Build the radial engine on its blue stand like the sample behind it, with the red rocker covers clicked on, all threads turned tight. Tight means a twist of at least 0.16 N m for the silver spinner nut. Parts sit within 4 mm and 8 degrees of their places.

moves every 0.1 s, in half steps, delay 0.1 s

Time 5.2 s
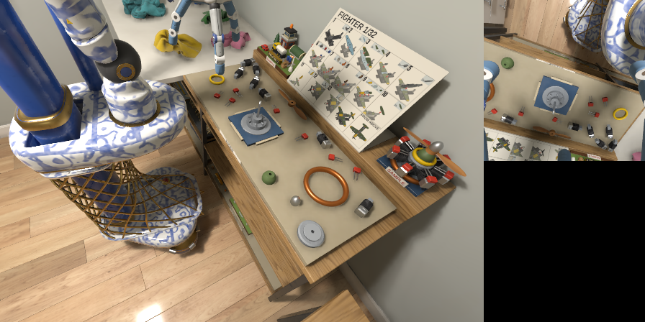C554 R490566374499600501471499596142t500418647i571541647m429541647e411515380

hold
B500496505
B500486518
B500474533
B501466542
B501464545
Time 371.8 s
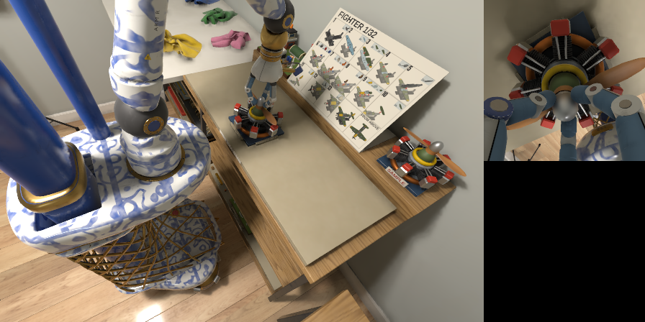C554 R529621401499600500446500416024t500481645i520506646m486514646e472514364

Rt500498500i501502500m498499500
Ri501501500
Rt500500499
Rt500501500
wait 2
R498480498
R500460500500496500500t500499502i497502501m500497501
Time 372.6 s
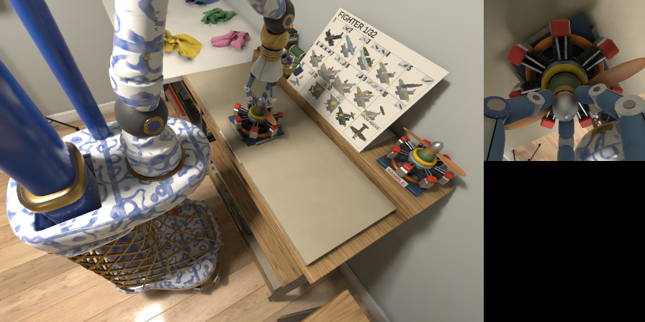C554 R529621401499600500446500416028t500479645i521509646m483513646e472514364

R505446508500478500500t500502502i495501501m502496501
R513446519500456500500t500503501m503496500
R520464528500440500500t500505500i495498500m505497500
R526488532500430500500t500506500i495497500m505497500
R526504532500426500500t500505500i495497500m505497500
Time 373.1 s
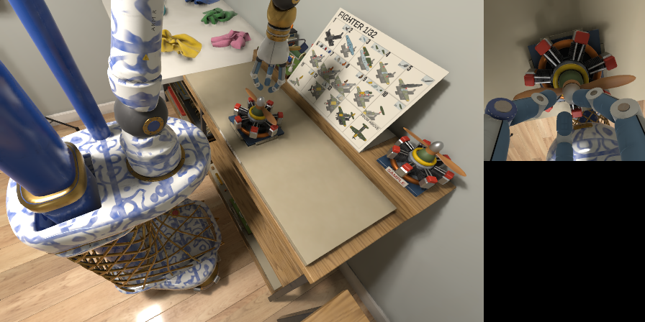C554 R532609406499600500479500402019t500483647i516509647m486508647e470514363

R522512528500424500500t500506500i495497500m505497500e531510514
R516518523500424500500t500506500i495497500m505497500e531510510
R516522521500426500500t500506500i495497500m505497500
R515524519500426500500t500506500i495497500m505497500
R513526519502424500500t500505499i495497499m504497499
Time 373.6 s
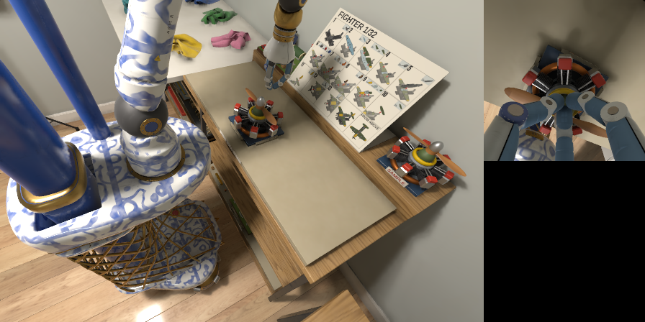C554 R537613413499600499548500412002t500492647i509505647m493504647e478517368

R511530515502424500500t500504498i495497497m506496497
R511534515500426500500t500505497i493496496m507496496
R511538515500426500500
R509544511500428500500t500505498
R507542509502444498500
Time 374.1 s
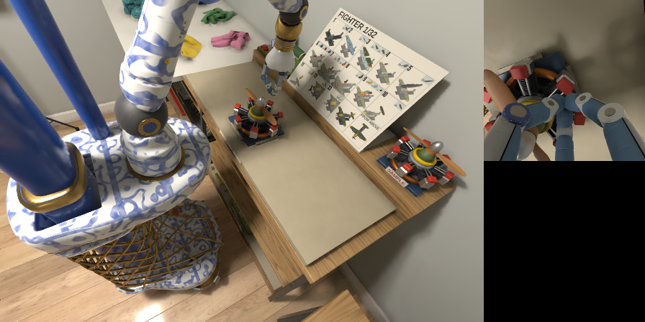C554 R540623417499600499594501465000t500493647i507504647m494504648e486520371

R504536506502464500500
R502520502500482500500
R500506500
hold
Ri494497497
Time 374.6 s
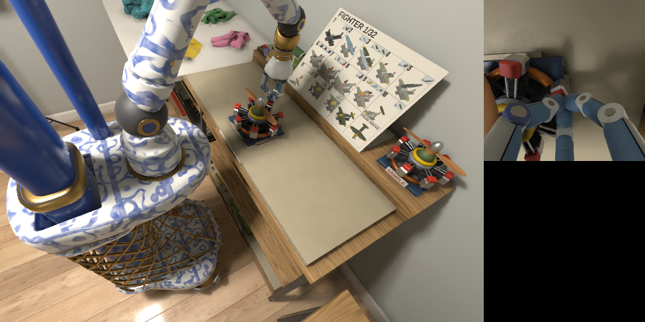C554 R541629418499600500599501489000t500493647i507504647m494504648e491523372

hold
R500504498
R500508498
R498512496
R495514492t500504498m506497497
R493520489t500508496i490494494m510494494
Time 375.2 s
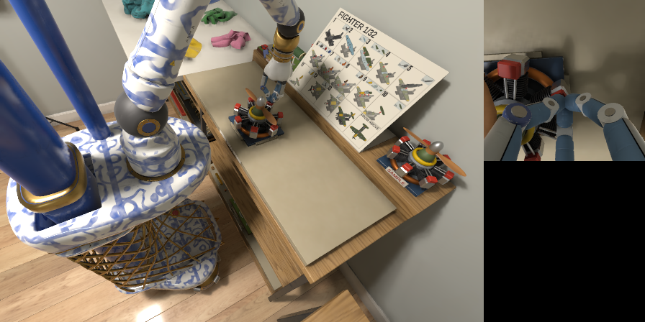C554 R541630418499600500599501488000t500493647i507504647m494504647e491523372

R491524487t500511494i484491490m514490491
R491528487t500511494
R491532485t500508496i487492492m510491494
R491534485t500505498i490494495m506493497
hold
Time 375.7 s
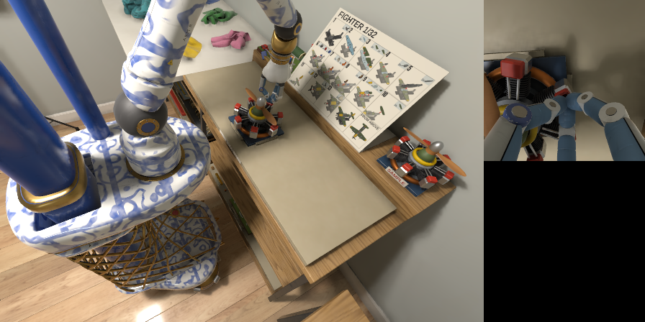C554 R540631417501600501599499489000t500496646i509505648m497506646e490522371

hold
R496524494
R502514500
R506502506
R507492511
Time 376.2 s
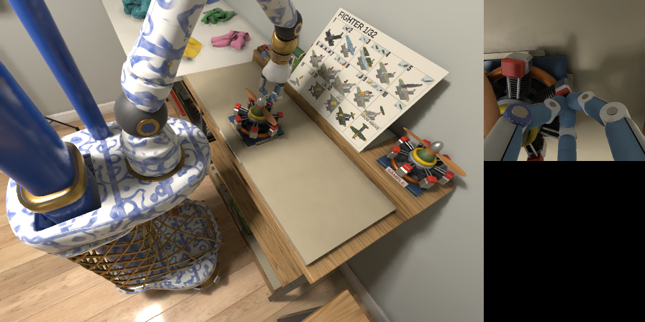C554 R540631417500600501599500488000t500495646i509505648m497506646e490522371

R503478508i489495494m508493495
R494462502t500508496i489494493m509492494
R472448494500498500500i487493493m510492493
R451442488t500509495i486493492m511491492
R429450481500496500500t500510494i485492491m512491491
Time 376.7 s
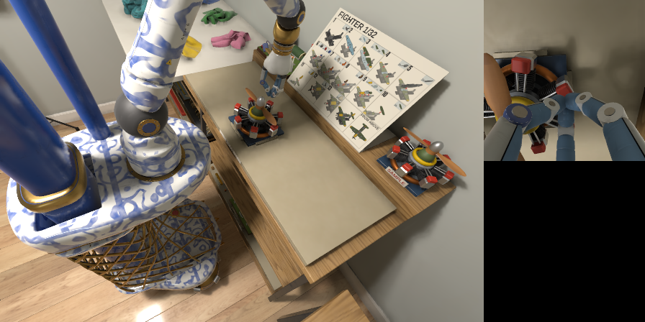C554 R538623417499600500599501489000t500494647i508504648m496505647e486520370

R415466478500494502500t500511494i485492490m513490491
R409494477500494502500t500512493i484492489m514490490
R411522478t500506497i491496495m507494496
R431546483500496502500t500503498i494498497m504496497
R455558489
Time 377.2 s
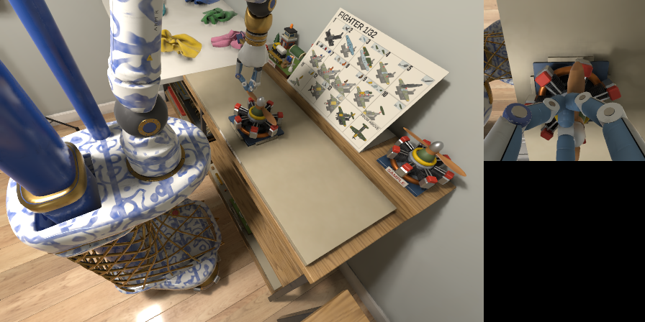C554 R516618412500600500600500493000t500494647i507503647m496505647e468513362

R474550494m504496497
R486534497
R494518498
hold
hold
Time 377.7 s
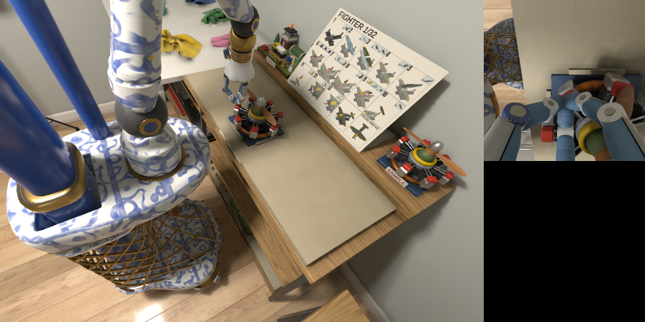C554 R509629410499600500600501494000t500493647i508503648m495505647e469514363

hold
R504504500i494497496m504497497
R506510500t500503498
R508512499i494497497
R508514497
R510516495
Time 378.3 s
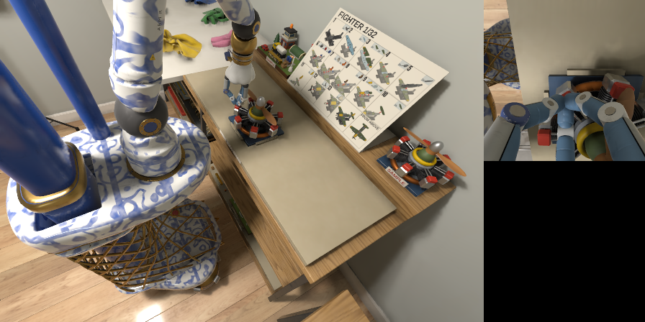C554 R510631410499600500600501494000t500493647i508502647m495505646e471514364

R513522491i494500498
R513526491498500500500
R515532489t500508496i491501497m507498497
Rt500509496m507498497
hold
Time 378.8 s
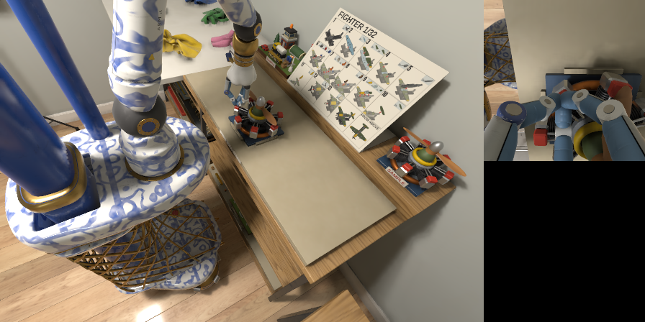C554 R511631410499600501600501495000t500490647i508498645m495501645e472514364

Rt500511497
Rm507498498
hold
R506522496
R498512500
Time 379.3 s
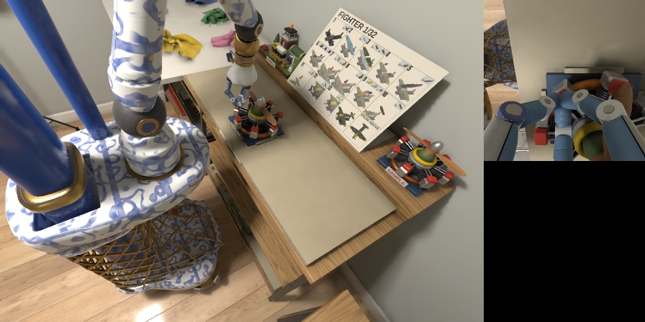C554 R511631409498600501600502494000t500489648i508498645m496501645e472514364

R494502502
R490492503
R490482497500496498500t500509496i490498496m507495496
R495476486500492498500t500509495i489496494m509493494
R500480466500476500500t500510495i488496494
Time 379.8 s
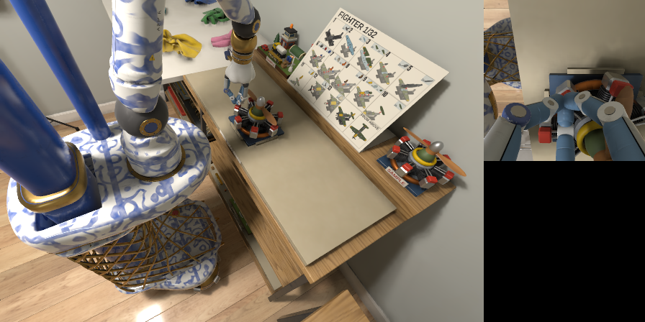C554 R510629409499600500600501495000t500493647i508502647m496504647e469514363

R500488468500474500500t500511495i487495493m511492493
R499496486t500511494i486494492m512491492
R500500498t500512493i485494491m513491491
Rt500510495i487495493m510492493
R501500486500490500500t500504497i494499497m504496497
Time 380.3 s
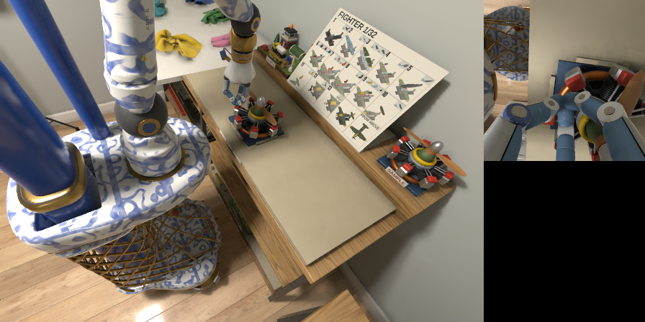C554 R510626404500600500600500509000t500493647i508502647m496504647e465512359

R501502464500470500500m503496497
R500508448500458500500
R502516444498456500500i494499497
R501516458498466500500t500505498
R501508480500484502500
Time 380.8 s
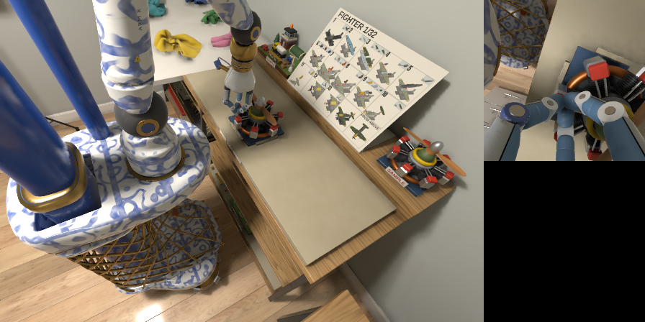C554 R510628395500600500594500535000t500492647i508502647m495504647e462512356

R500502496500496500500
R500500500
hold
R500502500
R502506500i494499498
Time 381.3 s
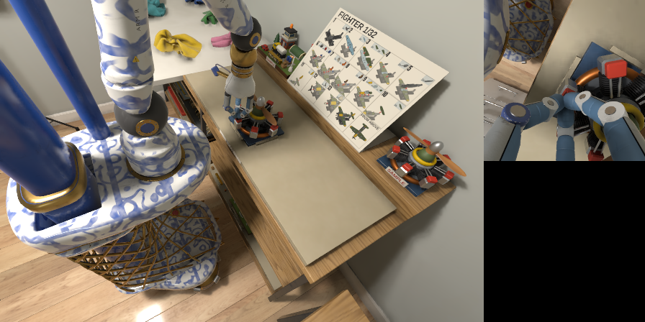C554 R510629392500600500591500542000t500493647i508502647m495505647e461512356

R504510502
R508514503t500504498
R510516505
R512520505i495501498m504497498
R514524505t500507496i492501497m506497497
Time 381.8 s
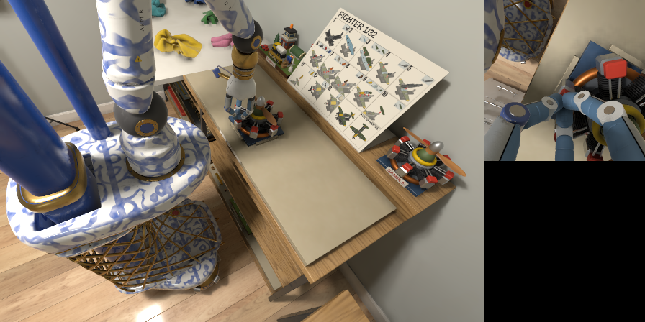C554 R511631393500600500591500542000t500491648i508500646m495502646e464512357

R514528507t500513493i488499494m511495494
R514530507t500516492i485498493m513494493
hold
hold
R506518502i485497493m514495493
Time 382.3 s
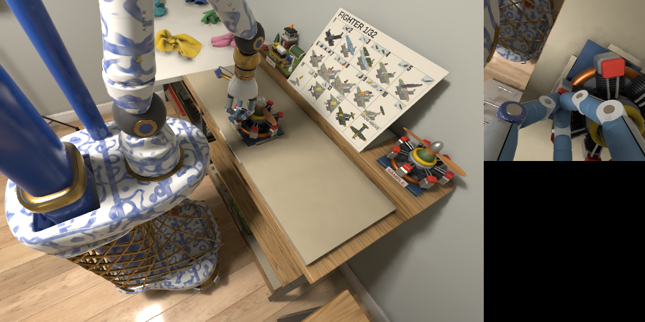C554 R512631393499600500591501542000t500489647i507498644m496500644e466512358

R498508498i486496493
R492498495t500512495i490498496m509497496
R488490495t500505497i497502499m501501499
R490486495t500493499i506507501m491505501
R496484498t500487499i511510500m485508500
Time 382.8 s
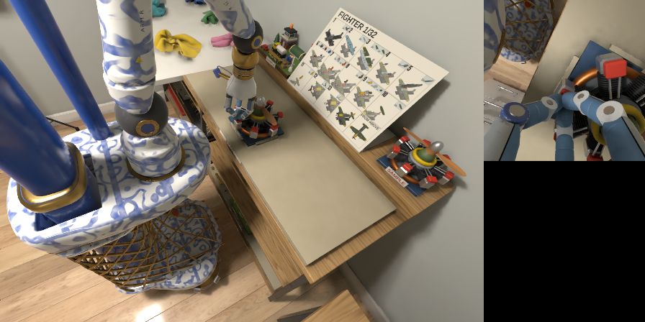C554 R511630392499600500591500542000t500491647i508501646m496503646e463512357

R500484500t500482500i515512501m482510501
R500482500t500481500i517511500m482510500
R500482500t500482500i517510500m483510500
R502482500t500484500i516509500m484509500
R504480502
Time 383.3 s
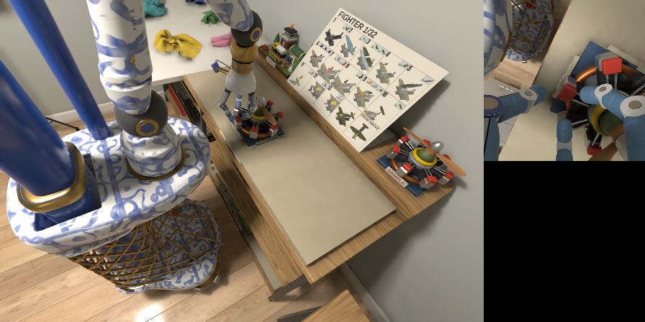C554 R510626392500600500591500542047t500468647i526515646m474515646e459512355

R504476502
R504472502
R504468500
R504464500
R504460502
